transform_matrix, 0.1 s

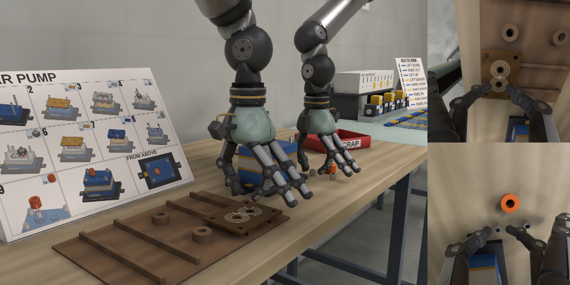R 390 -113 24, 0 0 -100, -100 5 0, 24, tips 0 -22 145, 23 99 132, 0 20 146, -23 101 130. L 343 229 66, 0 0 -100, 100 -1 0, 23, tips 0 21 145, 23 -103 129, 0 -20 146, -23 -103 129. Base. Camera -32 737 287, 65 -73 -21, -75 -66 -1
right matrix: -0.053 -0.999 -0.004 0.390 -0.999 0.053 -0.001 -0.113 0.001 0.004 -1.000 0.024; gripper: 0.024; thumb: 0.000 -0.022 0.145; index: 0.023 0.099 0.132; middle: 0.000 0.020 0.146; ring: -0.023 0.101 0.130
left matrix: 0.010 1.000 0.003 0.343 1.000 -0.010 0.005 0.229 0.005 0.003 -1.000 0.066; gripper: 0.023; thumb: 0.000 0.021 0.145; index: 0.023 -0.103 0.129; middle: 0.000 -0.020 0.146; ring: -0.023 -0.103 0.129
base: 0.000 0.000 0.000

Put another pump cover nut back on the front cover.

right matrix: -0.053 -0.999 -0.003 0.390 -0.999 0.053 0.000 -0.114 0.001 0.003 -1.000 0.021; index: 0.023 0.103 0.128; middle: 0.000 0.021 0.147; ring: -0.023 0.103 0.129
left ring: -0.023 -0.104 0.128
